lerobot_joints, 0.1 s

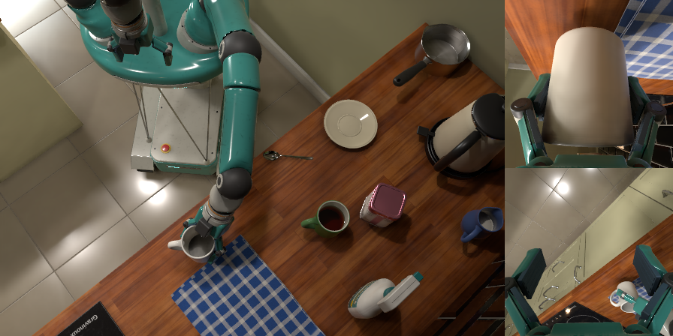R joints -52 31 67 -12 98 52, 365 74 290, 0 0 -100, 0 100 0, 96. L joints 5 51 53 7 48 -50, 736 216 78, 48 -35 -81, 59 81 0, 76. Torso joints 534. Camera 888 349 1139, -32 -2 -95, -8 100 1
{"right_j1.pos": -51.7, "right_j2.pos": 31.0, "right_j3.pos": 67.0, "right_j4.pos": -12.3, "right_j5.pos": 97.8, "right_j6.pos": 51.7, "right_grip.pos": 100, "left_j1.pos": 5.2, "left_j2.pos": 50.7, "left_j3.pos": 53.3, "left_j4.pos": 7.2, "left_j5.pos": 48.0, "left_j6.pos": -50.2, "left_grip.pos": 80, "t1.pos": 534.4}

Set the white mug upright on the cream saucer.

{"right_j1.pos": -51.8, "right_j2.pos": 30.9, "right_j3.pos": 67.1, "right_j4.pos": -12.4, "right_j5.pos": 97.8, "right_j6.pos": 51.7, "right_grip.pos": 100, "left_j1.pos": 6.1, "left_j2.pos": 47.6, "left_j3.pos": 58.7, "left_j4.pos": 7.2, "left_j5.pos": 45.3, "left_j6.pos": -49.9, "left_grip.pos": 69, "t1.pos": 534.5}
